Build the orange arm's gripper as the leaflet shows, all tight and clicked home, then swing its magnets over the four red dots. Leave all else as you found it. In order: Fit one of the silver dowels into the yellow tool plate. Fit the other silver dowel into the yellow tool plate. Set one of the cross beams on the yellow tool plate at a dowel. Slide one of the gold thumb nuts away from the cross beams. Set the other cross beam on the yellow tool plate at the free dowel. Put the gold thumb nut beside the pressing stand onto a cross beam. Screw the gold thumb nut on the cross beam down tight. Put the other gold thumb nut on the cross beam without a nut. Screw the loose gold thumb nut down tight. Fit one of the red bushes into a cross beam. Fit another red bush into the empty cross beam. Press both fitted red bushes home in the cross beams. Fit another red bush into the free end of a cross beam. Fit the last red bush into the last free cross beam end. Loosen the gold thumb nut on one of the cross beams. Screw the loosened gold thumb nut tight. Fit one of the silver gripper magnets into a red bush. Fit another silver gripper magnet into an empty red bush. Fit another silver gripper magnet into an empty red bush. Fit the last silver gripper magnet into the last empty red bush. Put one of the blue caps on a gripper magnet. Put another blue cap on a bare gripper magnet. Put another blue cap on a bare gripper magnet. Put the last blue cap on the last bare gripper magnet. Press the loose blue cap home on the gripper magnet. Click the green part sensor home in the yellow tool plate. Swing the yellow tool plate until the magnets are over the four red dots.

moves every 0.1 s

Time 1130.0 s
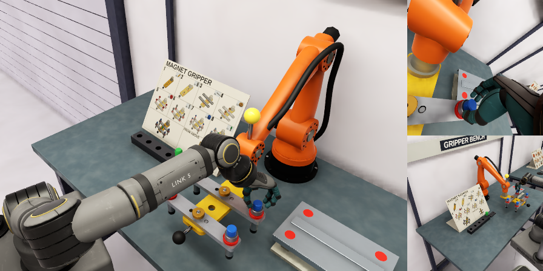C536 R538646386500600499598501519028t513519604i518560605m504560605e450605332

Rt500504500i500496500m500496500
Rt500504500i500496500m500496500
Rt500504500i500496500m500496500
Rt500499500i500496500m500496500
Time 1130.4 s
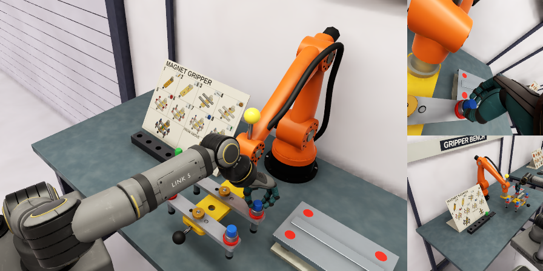C536 R538646386500600499598501519020t513523605i518555605m504555605e450605332

Ri500496501m500496501
Ri500496500m500496500
Ri500495500m500498500
Rt500502499i500498499
Rt500507499i499496499
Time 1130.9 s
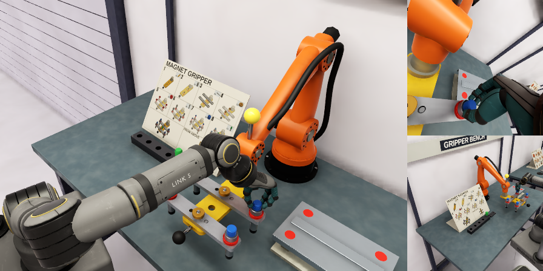C536 R538646386500600499598501519017t513521604i518551605m504552605e450605332

Rt501512498i499495498m500497499
Rt501511498i499494498
Rt501511498i500493498m500496499
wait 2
Rt500510497m500496498
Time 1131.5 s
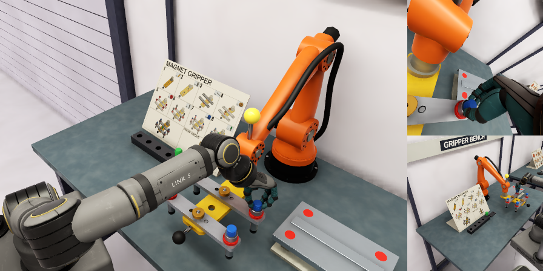C536 R538646386500600499598501519015t513523605i518551606m504551606e450605332

R500499501
R500498501
hold
hold
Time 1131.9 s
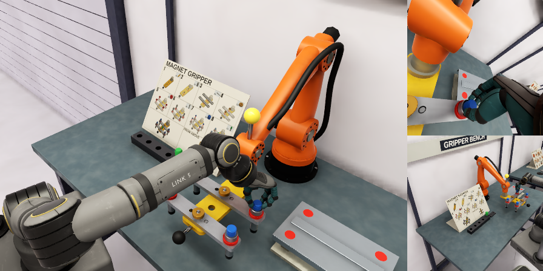C536 R538646386500600499598501519015t513523604i518550605m503551605e450605332

R500498500
hold
R500498500
hold
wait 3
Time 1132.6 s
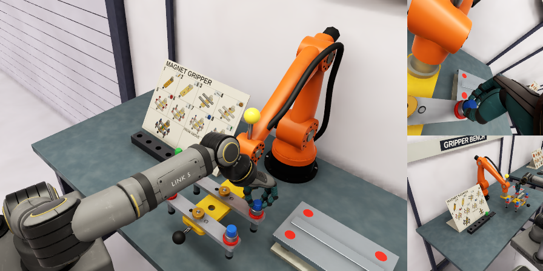C536 R538646386500600499598501519015t513523604i518550605m503551605e450604332

hold
R501500500
R501501500
R501502500
hold
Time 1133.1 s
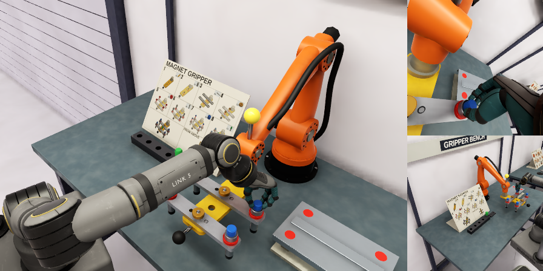C536 R538646386500600499598501519015t513523604i518550605m503551605e450605332

R500501501
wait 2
Rt501507498i499495498m500497499
Rt500502500i500498500m500499500
Rt500499500i500501500m500501500
Rt500499500i500502500
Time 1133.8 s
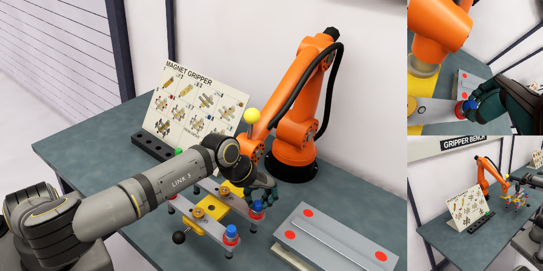C536 R538647386500600499598501519018t512521605i518552606m503552605e450605332

Rt500498500i500502500m500502500
Rt500498500i500503500m500503500
Rt500495500i500507500m500508500
R501500500t500490500i500513500m500512500
Rt500492500
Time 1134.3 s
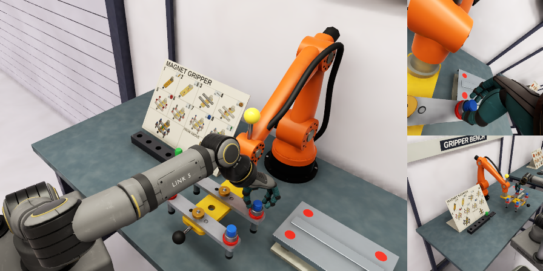C536 R538647386500600499598501519029t512517605i518558606m503559605e450605332

Rt500496500
hold
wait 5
R500493500t500498500i500502500m500502500
R499485499
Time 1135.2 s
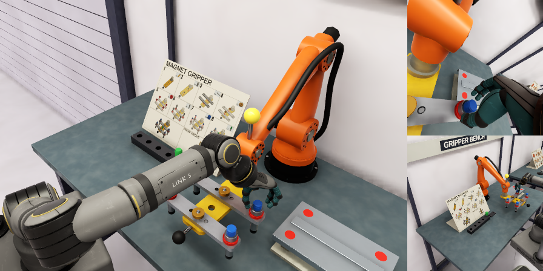C536 R538647386500600499598501519040t512513605i518566606m503565606e450605332

R496475501500499500500m500502500
R490471504
R477476509500498500500e486492496
R463485513500497500500
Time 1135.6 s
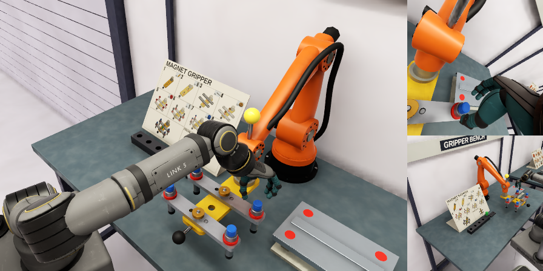C536 R535638387500600499598500520044t512511605i518567606m503567606e448602333

R453494516500495500500
R450498518500495500500
R451500522500495501500e477494489
R452501527500495501500
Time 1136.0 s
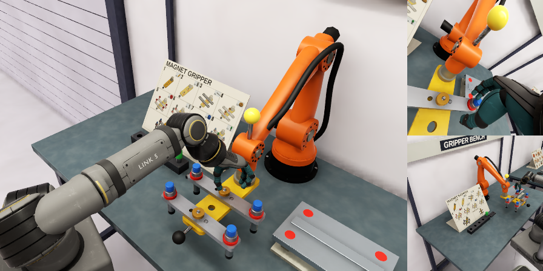C536 R519636392501600499597500525044t512511605i518567606m503567606e439599329

R456501534500496501500
R459502540500497501500e494490507
R463501545500497501500
R466501547
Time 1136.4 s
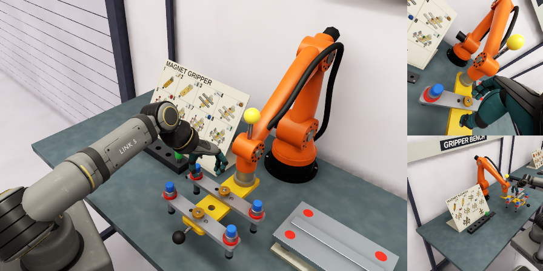C536 R505637404500600499596500529044t512511605i518567606m503567606e436596330

R468501547e505485520
R469502546501498500500
R472502542501497500500
R477502533
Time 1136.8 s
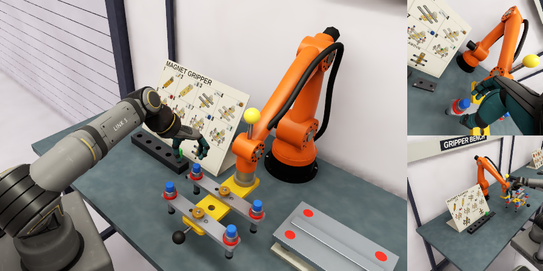C536 R494637419500600499595500531044t512511605i518567606m503567606e437591337

R490506511e502497504
R503511489500499501500
R515515469
R521516459e494519473
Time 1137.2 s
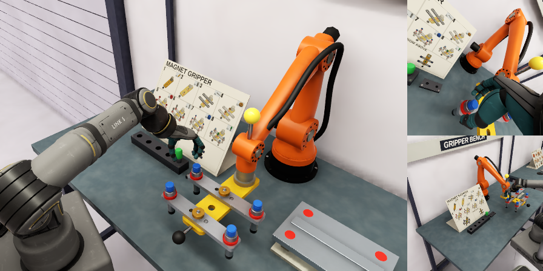C536 R492640421500600499595500533044t512511605i518567606m503567606e437591336

R523516455
R525515454
R526515453e491521475
R528516452
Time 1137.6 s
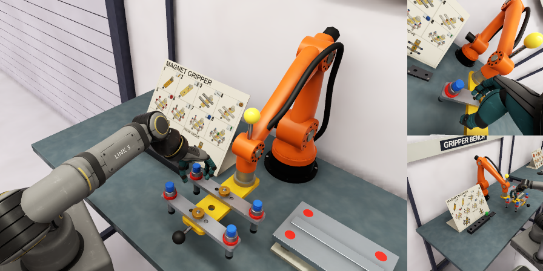C536 R500645406499600500594501533044t512511605i518567606m503567606e434598327

R527517452
R525517452e491521481
R524517452
R524517451
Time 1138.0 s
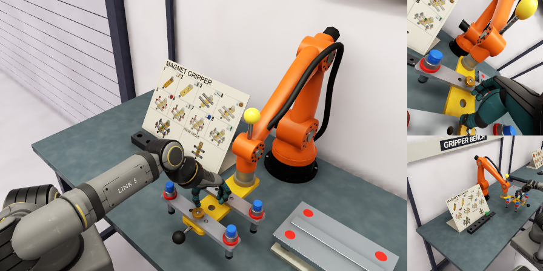C536 R509651389500600500594500533042t517513604i518567606m503567606e431605321

R526519448e495521485
R526521446
R525524448t485493501
R520530456t490487502
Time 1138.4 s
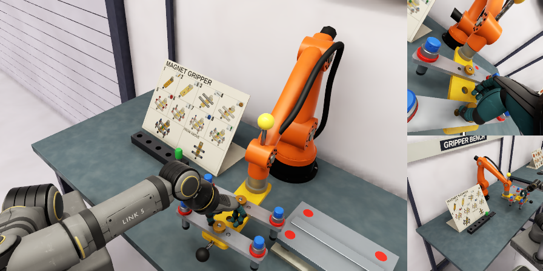C536 R518654373499600500595501532036t519518603i518568606m503568606e431610317

R502501500500500500500t492493502i500498500m500498500
Rt498497501
hold
hold
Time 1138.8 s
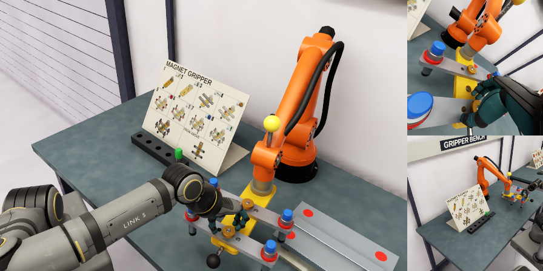C536 R518653373498600500595502532040t513513604i518566606m503566606e431610317

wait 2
R501502501
R501501501
R501500501m501499499
R500499501
R500498501
R500495501m500501500
